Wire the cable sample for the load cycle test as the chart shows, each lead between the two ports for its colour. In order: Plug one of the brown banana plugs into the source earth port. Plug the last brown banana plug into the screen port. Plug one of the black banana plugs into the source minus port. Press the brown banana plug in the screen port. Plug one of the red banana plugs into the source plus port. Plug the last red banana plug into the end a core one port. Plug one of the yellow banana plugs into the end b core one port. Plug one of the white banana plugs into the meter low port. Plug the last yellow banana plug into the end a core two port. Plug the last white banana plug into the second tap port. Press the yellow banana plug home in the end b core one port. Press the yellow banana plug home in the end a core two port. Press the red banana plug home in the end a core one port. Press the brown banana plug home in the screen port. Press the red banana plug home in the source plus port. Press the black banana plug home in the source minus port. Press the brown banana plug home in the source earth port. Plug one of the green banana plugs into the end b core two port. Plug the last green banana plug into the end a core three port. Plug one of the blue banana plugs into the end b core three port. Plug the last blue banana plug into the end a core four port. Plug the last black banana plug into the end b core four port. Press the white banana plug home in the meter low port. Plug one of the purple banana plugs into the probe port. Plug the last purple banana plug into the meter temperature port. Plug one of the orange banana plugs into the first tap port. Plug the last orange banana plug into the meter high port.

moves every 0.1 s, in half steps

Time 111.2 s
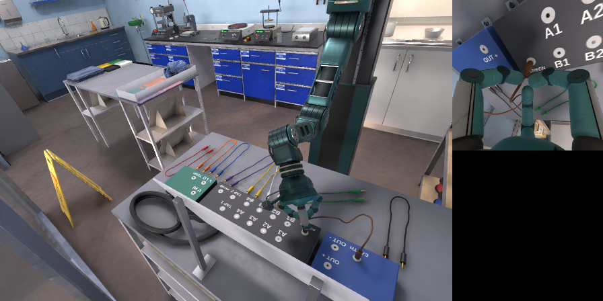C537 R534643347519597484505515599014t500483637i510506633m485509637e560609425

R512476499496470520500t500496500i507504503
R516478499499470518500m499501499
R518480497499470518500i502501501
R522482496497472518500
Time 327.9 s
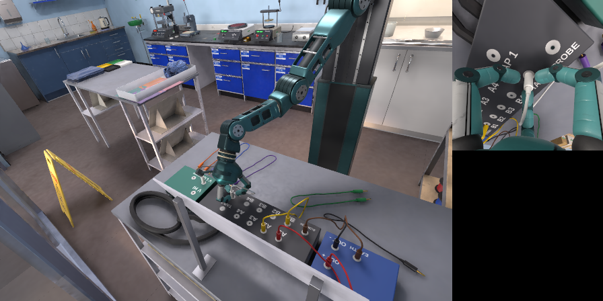C537 R482655386505600497555500584025t500479636i518510636m482510636e543585439

hold
R502502500
hold
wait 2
R500484500
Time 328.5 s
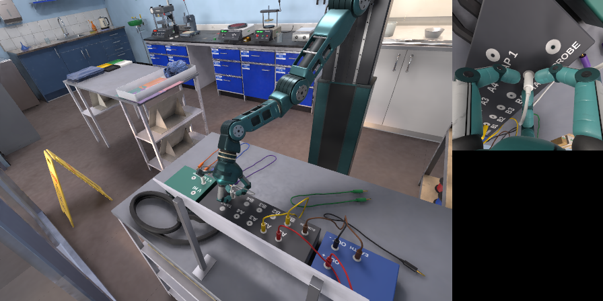C537 R483655386505600497555500584024t500479636i518510636m483510636e543585439

R500468500
R500454500
R502446500
R504442498
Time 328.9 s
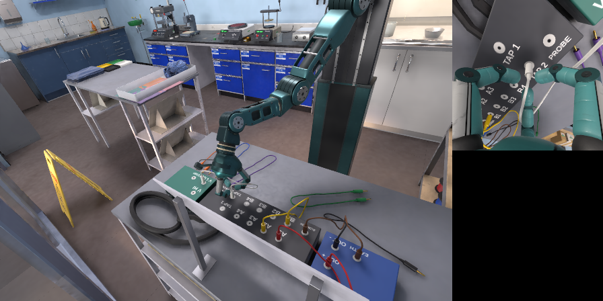C537 R483646386504600497555500584024t500479636i518510636m483510636e544587439

R506442496502498500500
R515450489502492502500
R523464482500484502500
R526482480500476504500
